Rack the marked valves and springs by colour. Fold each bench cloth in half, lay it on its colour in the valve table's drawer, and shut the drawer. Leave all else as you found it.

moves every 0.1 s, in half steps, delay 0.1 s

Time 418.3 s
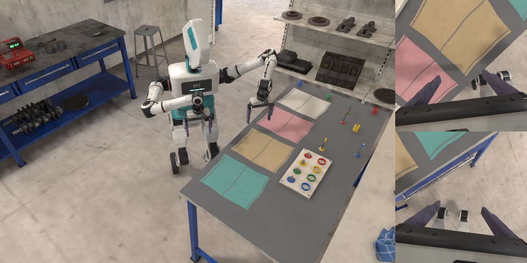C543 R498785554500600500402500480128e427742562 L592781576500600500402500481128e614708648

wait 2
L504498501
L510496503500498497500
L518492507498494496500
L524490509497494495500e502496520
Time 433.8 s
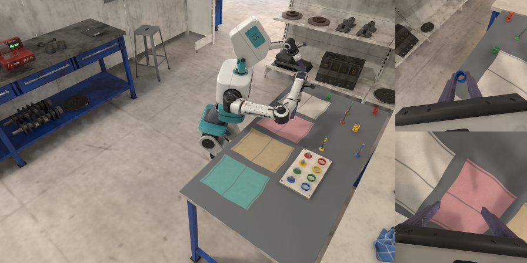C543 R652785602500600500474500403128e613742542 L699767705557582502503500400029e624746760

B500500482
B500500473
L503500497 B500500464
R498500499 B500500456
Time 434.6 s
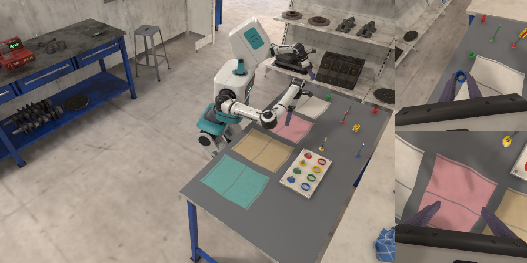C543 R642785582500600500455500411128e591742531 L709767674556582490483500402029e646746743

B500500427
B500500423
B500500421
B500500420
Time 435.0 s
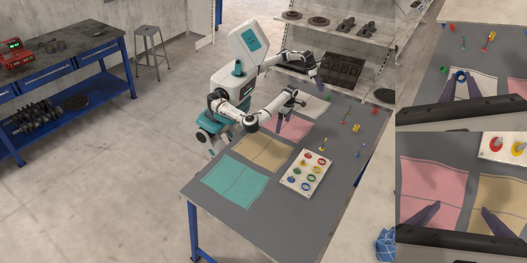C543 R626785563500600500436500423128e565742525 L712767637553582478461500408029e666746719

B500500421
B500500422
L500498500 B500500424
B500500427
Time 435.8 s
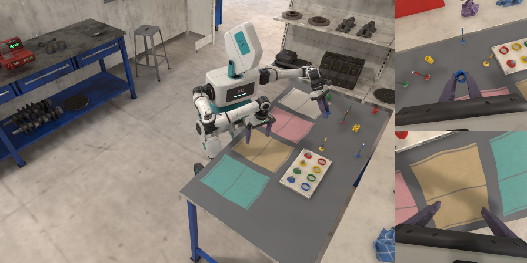C543 R580785537500600500408500461128e507742532 L691767563537582456423500436029e688746654

L500500503 B500500458
B500500467
R503500500 B500500476
B500500484
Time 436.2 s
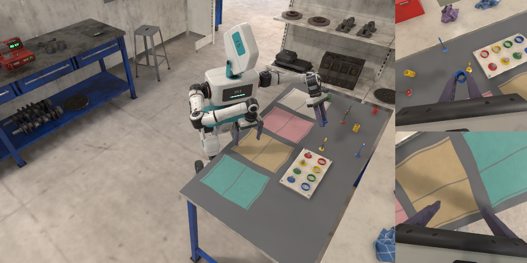C543 R568785534500600500404500472128e497742536 L681767548532582452416500445029e689746641

L502500501
hold
hold
hold
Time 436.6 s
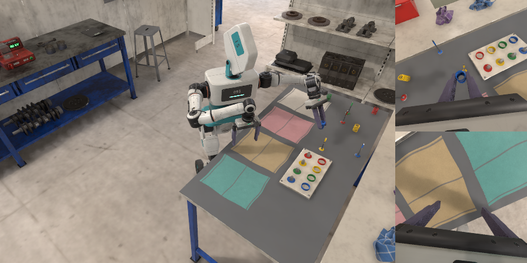C543 R565785534500600500403500474128e494742538 L679767544530582451415500448029e689746638

hold
L492498488500502500500
L481498473500504500500
L466498456500508500500
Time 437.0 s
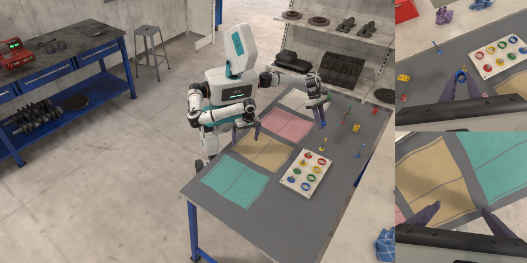C543 R565785534500600500403500474128e494742538 L677767543529582451414500449029e688746635

L454498443500512500500
L445498431498514499500
L440498422498514499500
L437502419500514500500
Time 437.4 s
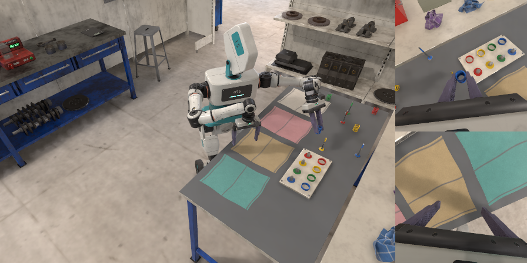C543 R565785534500600500403500474128e494742538 L667767529525582449410500456028e684745619

L439506420498514499500
L437510422498516499500e466492435
L436510421497516500500
L436512421497514500500
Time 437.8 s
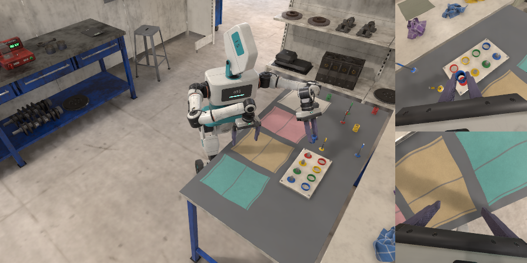C543 R565785534500600500403500474128e495742538 L653768512520582447406501467028e676744603

L439516423499514502500
L440516422497516500500
L439516423498516499500
L436516423498516499500
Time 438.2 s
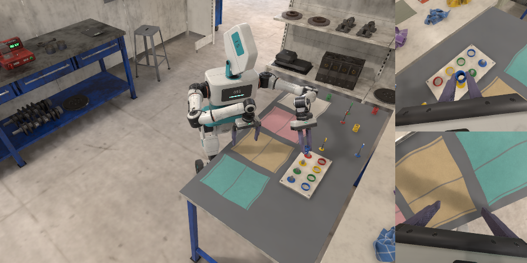C543 R565785534500600500403500474128e495742538 L641771496514582445403500476029e668744593

L436516423497514500500
L444522430497512500500
L453526438497510500500
L467530452499508502500e459500474
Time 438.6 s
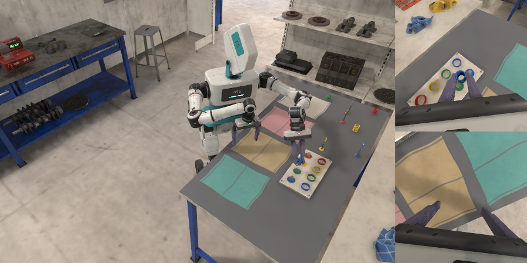C543 R565785534500600500403500474128e495742538 L627776480508582444401501487029e655745581

L480532468e473504483
L488526480
L493524486
L497516495498500499500
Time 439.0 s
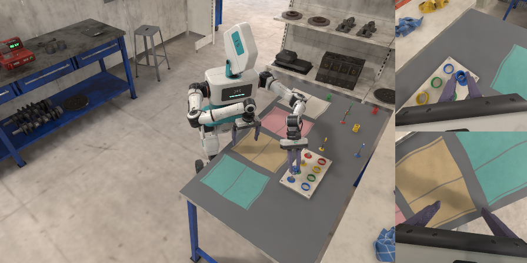C543 R565785534500600500403500474128e494741538 L621783472506582443400500490029e647747577

hold
hold
L500498500
L500500500
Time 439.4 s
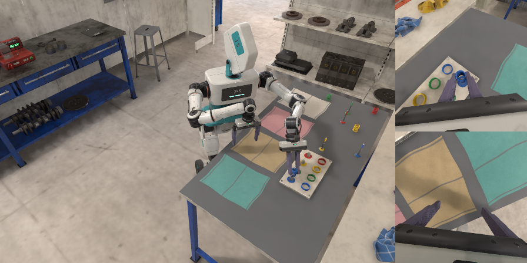C543 R565785534500600500403500474128e494741538 L621784471506582443400501490028e647747577

L499506502
L499514504
L499522504
L499526502
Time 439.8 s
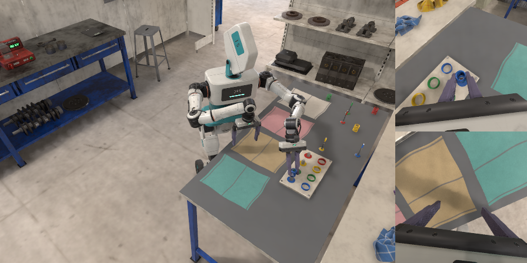C543 R565785534500600500403500474128e494741538 L621787472506582443400501490028e648749577

L498528499
L498526499
L500526500
L500524500
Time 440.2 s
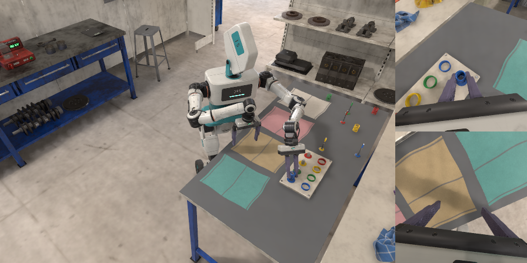C543 R565785534500600500403500474128e494741538 L621793472506582443400501490028e648752577

L500514500
hold
hold
L500502500502500501517
hold
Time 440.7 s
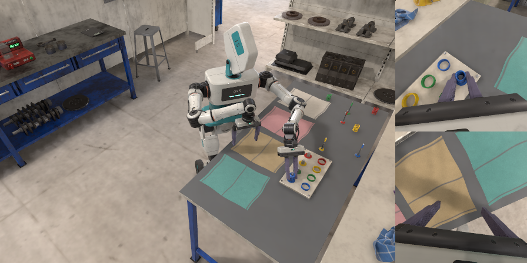C543 R565785534500600500403500474128e494741538 L621795472506582443400500490028e648753577

hold
hold
L500502500
hold
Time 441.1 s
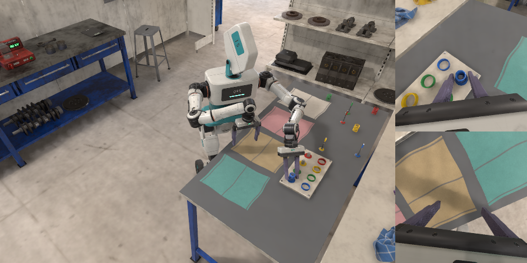C543 R565785534500600500403500474128e494741538 L621795472506582443400500490045e648753577

hold
hold
L499486502
L499470504
L499454507
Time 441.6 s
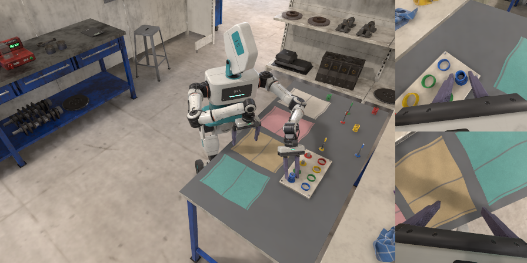C543 R565785534500600500403500474128e494741538 L621793472506582443400500490045e648753577

L504446508
L513444513498496499500
L526444522498494499500e523468514
L549452535496488499500
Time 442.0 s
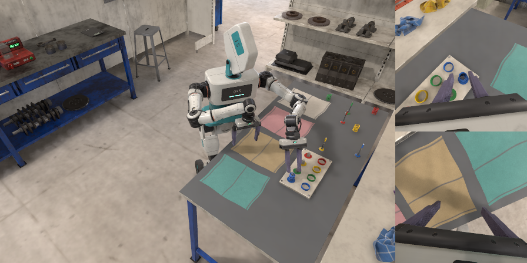C543 R565785534500600500403500474128e494741538 L622781475507581442401501488045e649748578

L571464546494482498500
L583470551494480498500
L586470550494480498500
L586470550494480498500
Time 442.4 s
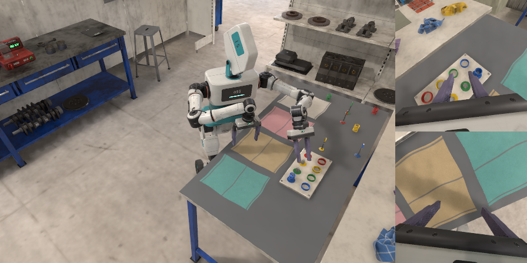C543 R565785534500600500403500474128e494742538 L638773485516578440403501475045e661745586

L587472549496482499500
L588476547496482499500e544494550
L591482544496482499500e542490553
L595486545496482499500
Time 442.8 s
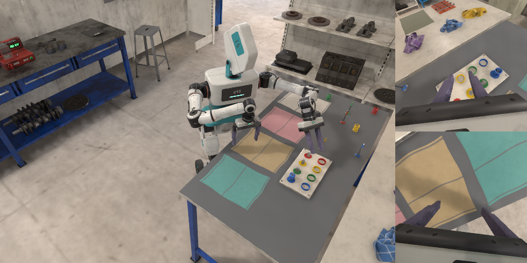C543 R565785534500600500403500474128e494742538 L660767497526575440408500460045e674744600

L596490544497482497503
L596498541497484497500
L596506538498486499497
L597508537498486499500
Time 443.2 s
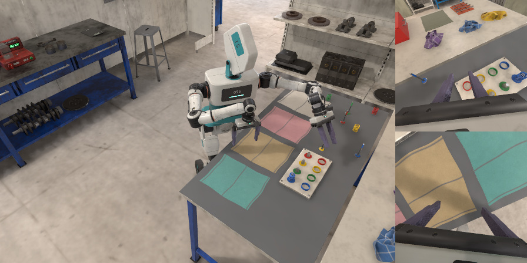C543 R565785534500600500403500474128e494742538 L682766506535573441414500450048e681746611

L597506537498484499493
L596504538498484499500e516500540
L596504538498486499495e517498545
L597504539497486497500
